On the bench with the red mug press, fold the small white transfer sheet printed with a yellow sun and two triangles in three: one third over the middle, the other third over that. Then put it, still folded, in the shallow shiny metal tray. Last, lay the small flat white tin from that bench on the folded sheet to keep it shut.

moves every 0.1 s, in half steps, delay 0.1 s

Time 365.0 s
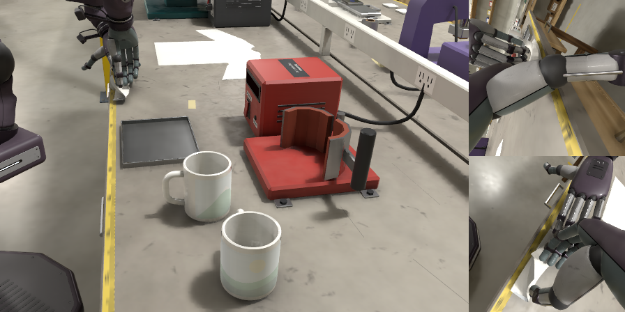C531 R427613533504595469481531593041t515514640i521569641m504570641r488571636l473573621e368546463 L425629579547588492492514599114t627522546i524350621m505329617r482345618l459364596e315559582

R502492496508500502500 L499480497i500503502
R502494496 L499484497i500503502
R500496496506500501500 L499486497
R499498497506500501500 L501488498
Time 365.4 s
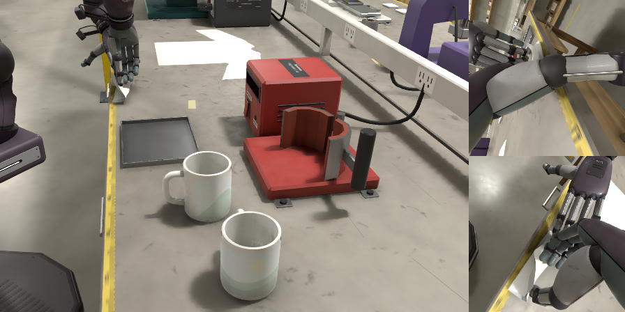C531 R427612533503596473481527594041t515514640i521569641m504570640r488571636l473573621e369545461 L425626579547588492492513599114t627522546i525354623m505330617r482345618l459364596e315558581

L501490498
R499500497m501500500
hold
hold
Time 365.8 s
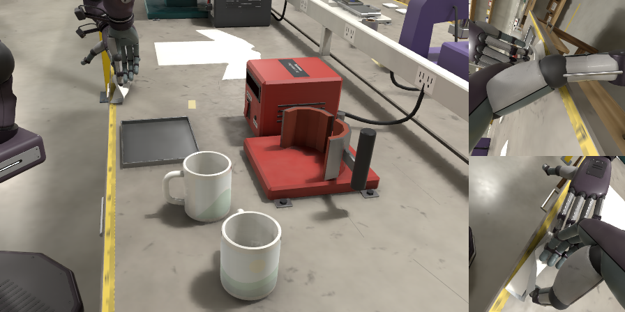C531 R427611533503597475481525595040t515514640i521569641m504569640r488571636l473573621e369545460 L425625579547588493492513599114t627522546i525355623m505331618r482345618l459364596e315557581

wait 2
Rm499501501 L498502499
L501506498
Rm499502501 L501510498
Rm500501500 L501512498
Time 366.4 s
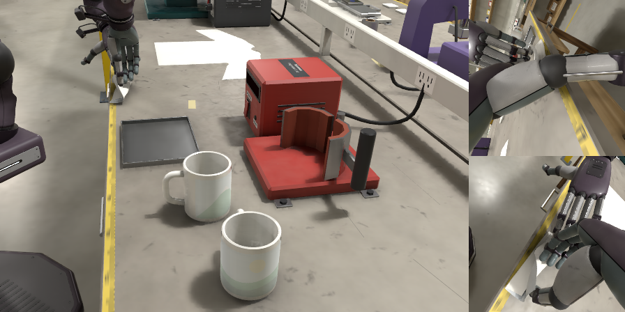C531 R427612533503597475481525595040t515514640i521569641m504569641r488571636l473573621e369545459 L425625579547588492492513599114t627522546i525355623m505330617r482345618l459364596e315558581

L499514497
L499514497
L501512498
L501510498
